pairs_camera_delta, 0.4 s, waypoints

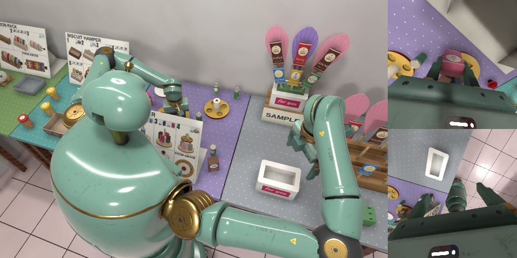R 315 88 754, 6 61 79, 24 76 -60, 110. L -74 -48 1227, 7 60 80, -99 14 -2, 46. Base. Camera 1049, -6 -61 -79

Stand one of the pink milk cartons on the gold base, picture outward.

R: position x=+0 y=+0 z=+0 rotation rx=+0.0 ry=+0.1 rz=+0.0 | L: position x=-59 y=-21 z=+18 rotation rx=+1.2 ry=+13.3 rz=+17.8 grip=-10 | base forward=+0 left=+0 turn_left=+0.0
